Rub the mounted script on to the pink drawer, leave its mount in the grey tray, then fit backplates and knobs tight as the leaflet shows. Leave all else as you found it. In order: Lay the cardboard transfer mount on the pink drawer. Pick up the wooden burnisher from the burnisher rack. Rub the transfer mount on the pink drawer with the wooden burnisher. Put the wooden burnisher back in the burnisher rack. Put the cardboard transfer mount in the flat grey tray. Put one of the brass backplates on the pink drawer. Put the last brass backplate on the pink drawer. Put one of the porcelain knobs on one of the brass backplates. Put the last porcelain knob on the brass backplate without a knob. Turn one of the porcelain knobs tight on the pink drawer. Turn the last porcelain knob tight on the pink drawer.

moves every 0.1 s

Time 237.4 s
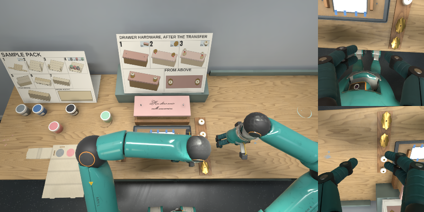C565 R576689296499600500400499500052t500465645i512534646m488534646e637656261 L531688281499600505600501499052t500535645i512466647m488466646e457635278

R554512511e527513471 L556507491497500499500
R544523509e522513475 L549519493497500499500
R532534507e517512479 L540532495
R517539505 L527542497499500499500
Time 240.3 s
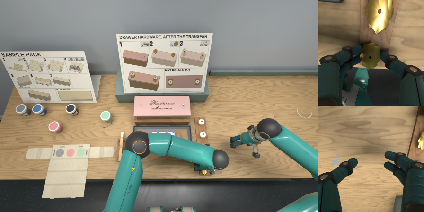C565 R597714300500600500400500500052t500465645i512534646m488534646e649666247 L556733277500600500600500502034t500525645i512476647m488473647e484657287

L500490500i500507498m500508498
L500480500m500509498
L498469502
L494461507500499501500
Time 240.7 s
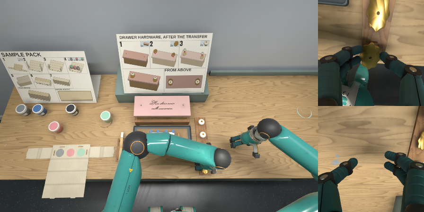C565 R597714300500600500400500500052t500465645i512534646m488534646e649666247 L556725277500600500600500502033t500525645i512476646m488473647e483654286

L483460515
L473464523
L464472531500500500500
L460481536
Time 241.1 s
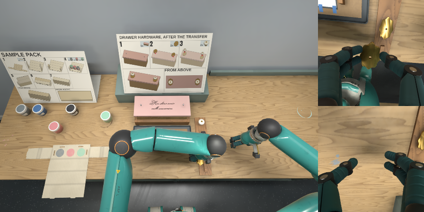C565 R597714300500600500400500500052t500465645i512534646m488534646e649666247 L546709287500600500600500503033t500525645i512476646m488473647e471648286

L458488538
L457491538500499500500e462500499
L456490537
R498500500 L456489535
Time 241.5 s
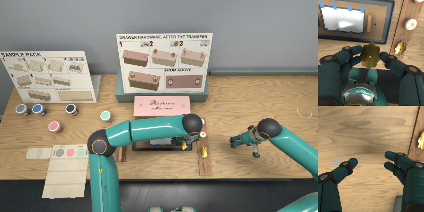C565 R597714300500600500400500500052t500465645i512534646m488534646e649666247 L529705302500600500600500504033t500525645i512476646m488473647e454649286

R489500499 L457490535
R478498498 L457491537500499501500
R466497495 L458493537
R457496493e482496527 L458495538
